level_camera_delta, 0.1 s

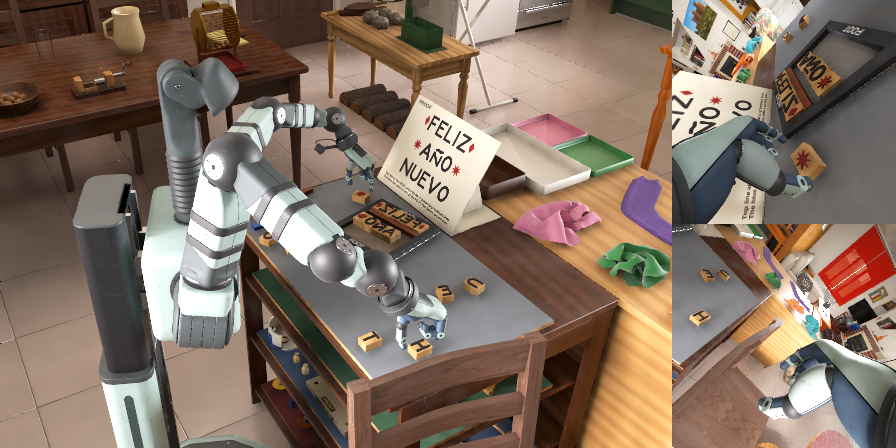R 145 831 900, 0 100 0, 93 0 38, 30, tips 12 10 105, 13 68 105, 6 36 62, -8 34 55. L 75 1045 1772, 0 100 0, -87 0 49, 37, tips 13 -6 105, 13 -73 105, 5 -37 63, -9 -33 55. Base. Camera 1108, 0 55 83, 100 0 0

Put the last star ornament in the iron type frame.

R500500500500500500501t500500500i500501500m500500499r500500500 L503520500500500500499t500500500i500500500m500500500r500500500 B500500500
